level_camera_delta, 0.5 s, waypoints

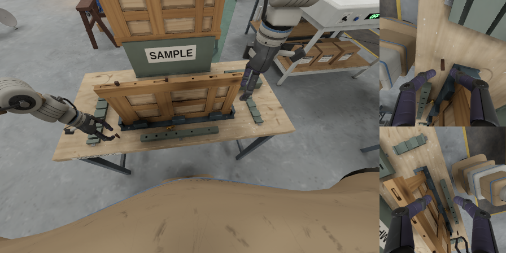R 171 297 295, 0 100 0, -24 0 -97, 45, tips 0 -31 146, 0 30 146. L -370 541 260, 24 97 11, -45 1 90, 27, tips 0 22 146, 0 -22 146. Base. Camera 609, 0 88 48, 100 0 0

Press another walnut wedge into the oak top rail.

R501500500500500500501t500499500i500501500 L506524503500499501491t500495500i500504500 B500500500
